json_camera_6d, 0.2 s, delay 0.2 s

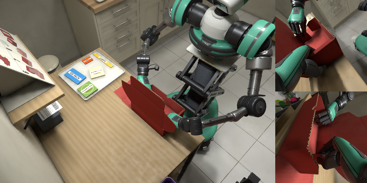R 15 49 1105, -39 81 44, 47 58 -67, 0, tips 15 38 123, 21 49 124, 3 52 126, -12 54 120, -28 49 109. L 181 177 1048, -2 56 83, 65 64 -41, 4, tips 18 -37 124, 22 -56 122, 4 -56 122, -13 -55 117, -26 -54 107. Base. Camera 1785, -3 -60 -80
{"right": {"position": [0.015, 0.049, 1.105], "rotation": [0.796, 0.053, 0.602, 0.465, 0.583, -0.666], "gripper": 0.000, "thumb": [0.015, 0.038, 0.123], "index": [0.021, 0.049, 0.124], "middle": [0.003, 0.052, 0.126], "ring": [-0.012, 0.054, 0.120], "little": [-0.028, 0.049, 0.109]}, "left": {"position": [0.181, 0.177, 1.048], "rotation": [0.759, -0.534, 0.373, 0.651, 0.637, -0.412], "gripper": 0.004, "thumb": [0.018, -0.037, 0.124], "index": [0.022, -0.056, 0.122], "middle": [0.004, -0.056, 0.122], "ring": [-0.013, -0.055, 0.117], "little": [-0.026, -0.054, 0.107]}, "base": [0.000, 0.000, 0.000]}

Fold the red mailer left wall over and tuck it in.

{"right": {"position": [0.015, 0.054, 1.112], "rotation": [0.801, 0.042, 0.597, 0.463, 0.588, -0.663], "gripper": 0.000, "thumb": [0.022, 0.060, 0.114], "index": [0.019, 0.028, 0.112], "middle": [0.004, 0.048, 0.124], "ring": [-0.012, 0.049, 0.118], "little": [-0.028, 0.049, 0.109]}, "left": {"position": [0.179, 0.179, 1.048], "rotation": [0.749, -0.541, 0.383, 0.663, 0.611, -0.433], "gripper": 0.000, "thumb": [0.019, -0.067, 0.109], "index": [0.021, -0.047, 0.118], "middle": [0.005, -0.047, 0.117], "ring": [-0.012, -0.047, 0.113], "little": [-0.023, -0.047, 0.104]}, "base": [0.000, 0.000, 0.000]}
